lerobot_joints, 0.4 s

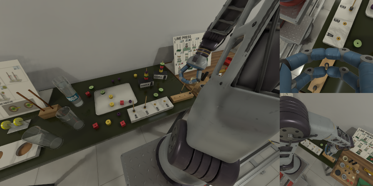R joints 45 19 116 10 75 -75, 578 -214 167, -22 47 -86, 91 42 0, 0, tips 18 -6 130, 18 5 129, -18 8 131, -18 -8 131. Torso joints 350. Base. Head -21 48. Camera 305 162 519, 62 -24 -75, -36 -93 0
{"j1.pos": 44.9, "j2.pos": 18.7, "j3.pos": 116.2, "j4.pos": 10.4, "j5.pos": 75.0, "j6.pos": -75.4, "grip.pos": 0, "thumb_x.pos": 18.4, "thumb_y.pos": -6.5, "thumb_z.pos": 129.5, "index_x.pos": 18.4, "index_y.pos": 5.1, "index_z.pos": 129.1, "middle_x.pos": -18.4, "middle_y.pos": 7.7, "middle_z.pos": 130.8, "ring_x.pos": -18.4, "ring_y.pos": -7.5, "ring_z.pos": 131.1, "t1.pos": 350.0, "forward.pos": 0.0, "left.pos": 0.0, "turn_left.pos": 0.0, "pan.pos": -21.2, "tilt.pos": 48.4}

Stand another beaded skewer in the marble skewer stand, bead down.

{"j1.pos": 34.6, "j2.pos": 11.8, "j3.pos": 127.4, "j4.pos": 16.2, "j5.pos": 69.5, "j6.pos": -69.3, "grip.pos": 0, "thumb_x.pos": 18.4, "thumb_y.pos": -2.6, "thumb_z.pos": 127.2, "index_x.pos": 18.4, "index_y.pos": -1.5, "index_z.pos": 125.1, "middle_x.pos": -18.4, "middle_y.pos": -1.2, "middle_z.pos": 125.6, "ring_x.pos": -18.4, "ring_y.pos": 2.7, "ring_z.pos": 124.8, "t1.pos": 350.0, "forward.pos": 0.0, "left.pos": 0.0, "turn_left.pos": 0.0, "pan.pos": -21.1, "tilt.pos": 48.4}
